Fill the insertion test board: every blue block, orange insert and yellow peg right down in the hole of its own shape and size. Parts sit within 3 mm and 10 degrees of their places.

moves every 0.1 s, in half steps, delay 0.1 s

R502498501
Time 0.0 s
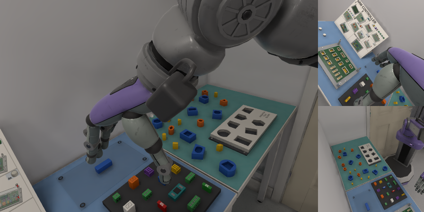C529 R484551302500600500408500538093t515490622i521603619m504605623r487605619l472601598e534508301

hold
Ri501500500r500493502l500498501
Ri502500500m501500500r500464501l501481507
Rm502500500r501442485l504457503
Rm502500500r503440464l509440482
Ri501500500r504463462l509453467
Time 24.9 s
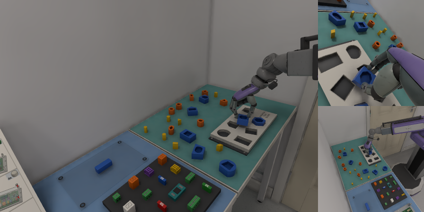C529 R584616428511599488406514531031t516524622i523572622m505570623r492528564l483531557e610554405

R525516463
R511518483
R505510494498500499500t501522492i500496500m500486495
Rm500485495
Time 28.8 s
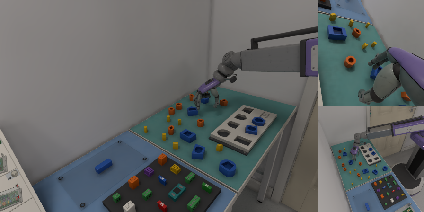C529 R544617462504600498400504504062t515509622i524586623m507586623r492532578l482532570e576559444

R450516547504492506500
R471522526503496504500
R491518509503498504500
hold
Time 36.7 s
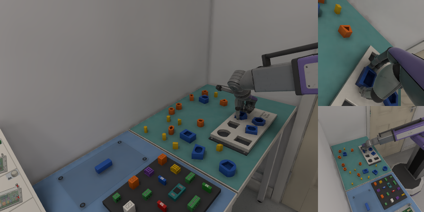C529 R588625449501600499567500574044t515515622i523574623m506574623r492529564l483531556e580566406

Rm500501500r499500500
Ri500501500m500501500r500500499
R499494497t500499500m500501500r501500500
R497478496t500496500i500505500m500505500
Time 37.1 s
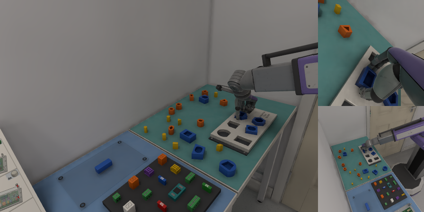C529 R588625449501600499567500574047t515513622i523576623m506575623r492529565l483531556e580565406

R494462490t500493499i500508500m500509500r500500503l500500502
R481466462500502500500t500496499i500508500m500509500r499502509l499500508
R466478429500506500500t500499500l499501511
R453490405500508500500t500502500r499502508l500501509
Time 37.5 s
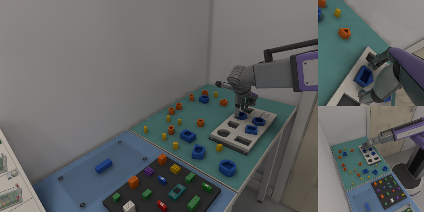C529 R584619442502600499568500573061t515508622i523584623m506585623r492530572l482531564e577560400

R449496396500510500500i500501500r499501503l500501502
R445500392499510502500r500501503l500501502
R445500390499510502500l500501502
R444500389499510502500l500500504
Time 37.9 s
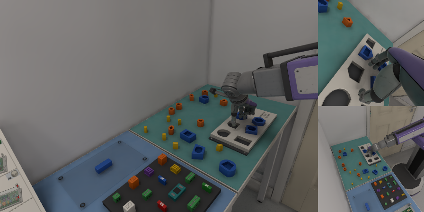C529 R575619424501600500572499569060t515510622i523585623m506585623r491531577l482532567e571559386

R444500389499512502500l500500503
R444502389499512502500
R444504389497512501500
R444504389497510501500
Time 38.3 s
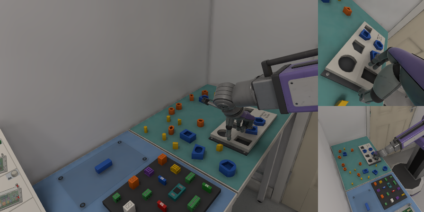C529 R564619402501600501577499563060t515510622i523585623m506585623r492532578l482532570e562559368

R443504391497510501500
R450502399499510502500
R456500409499508502500
R470504431497506501500
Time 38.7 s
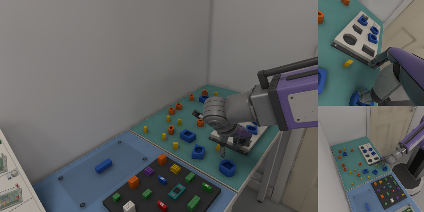C529 R552620379500600501582499557060t515510622i523585623m506585623r492532578l482532570e550559348

R479510453
R489510477497502501500
hold
hold
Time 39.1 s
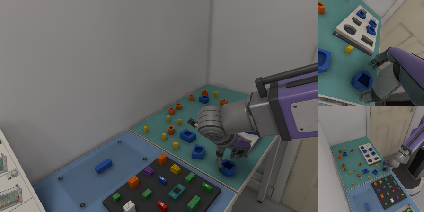C529 R549621373500600501583499556060t515510622i523585623m506585623r492532578l482532570e548560344

hold
R504512497t500502500i500497500m500497500
R506524496497500501500m500499500
R504528497t500510499i500493500m500494499r500499497l501500499
R502522501t500501500i500499500m500498500r499500500l500500501
